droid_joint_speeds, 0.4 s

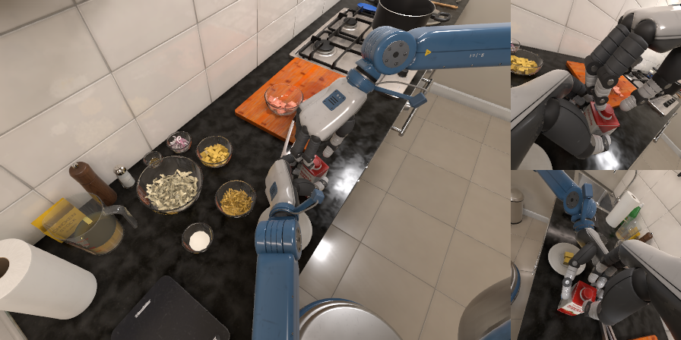R joints 72 19 -90 101 -88 55 146, 533 163 160, 0 0 -100, -34 94 0, 40, tips 22 36 177, 34 97 178, 9 96 178, -14 58 94, -30 56 85. L joints -28 18 -2 128 34 -31 52, 532 165 91, 40 -79 -46, -89 -45 0, 53, tips 21 -28 177, 30 -102 179, 6 -103 178, -17 -103 173, -39 -108 155. Torso joints 588. Camera 145 383 693, 57 -8 -82, -14 -99 0

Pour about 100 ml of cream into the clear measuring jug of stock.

[-0.04, -0.01, -0.02, -0.03, -0.03, -0.03, -0.03, 0.71, 0.000, 0.000, 0.000, 0.000, 0.000, 0.000, 0.000, 0.000, 0.000, 0.000, 0.000, 0.000, 0.000, 0.000, 0.000, 0.00, 0.00, 0.00, 0.00, 0.00, 0.00, 0.00, 0.75, 0.005, -0.069, -0.018, -0.002, 0.034, -0.010, 0.000, 0.015, -0.006, 0.000, 0.010, 0.000, 0.000, 0.022, 0.000, 0.000]
